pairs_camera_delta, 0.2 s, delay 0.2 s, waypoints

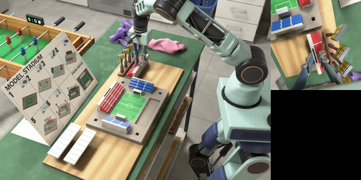R 23 -142 1564, 0 74 68, -91 -28 30, 23. Base. Camera 1016, 0 -74 -67

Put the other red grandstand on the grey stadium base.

position x=+0 y=-5 z=-5 rotation rx=+0.0 ry=+0.4 rz=+0.3 grip=-8 | base forward=+0 left=+0 turn_left=+0.0
